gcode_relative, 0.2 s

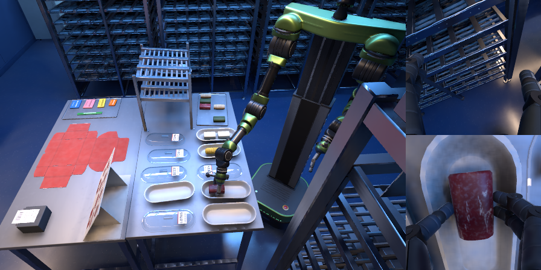R 682 -223 43, 7 -12 -99, -80 -59 1, 51, tips 0 -34 145, 12 34 147, -12 33 147. L 379 249 264, 73 46 -51, 32 -88 -35, 126, tips 0 75 145, 12 -74 147, -12 -74 147. Base. Camera 1411 204 1289, -58 -42 -69, -59 81 0

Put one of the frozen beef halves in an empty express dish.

T1 G91 G1 X-0.1 Y-0.5 Z-2.1 A0.0 B0.0 C0.0 S35.8
